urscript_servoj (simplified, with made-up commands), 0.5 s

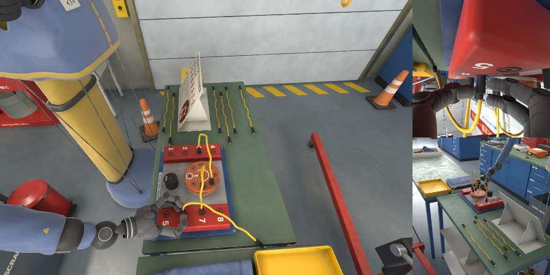R joints 54 81 -113 97 28 18 -21, 650 -538 87, 73 56 -40, -60 80 2, 19, tips 0 -22 159, 15 20 160, -15 20 160. Torso joints 936. Base. Camera 793 -788 808, -13 65 -75, 98 18 -1
servoj([0.9482, 1.4053, -1.9748, 1.6937, 0.4850, 0.3132, -0.3661])
rq_move(223)
set_thumb([0.000, -0.022, 0.159])
set_index([0.015, 0.020, 0.160])
set_middle([-0.015, 0.020, 0.160])
set_torso([0.936])
set_base([0.000, 0.000, 0.0000])

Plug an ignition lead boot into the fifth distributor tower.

servoj([0.9482, 1.4137, -1.9739, 1.6988, 0.4831, 0.3168, -0.3669])
rq_move(209)
set_thumb([0.000, -0.027, 0.159])
set_index([0.015, 0.025, 0.160])
set_middle([-0.015, 0.024, 0.160])
set_base([0.000, 0.000, -0.0001])
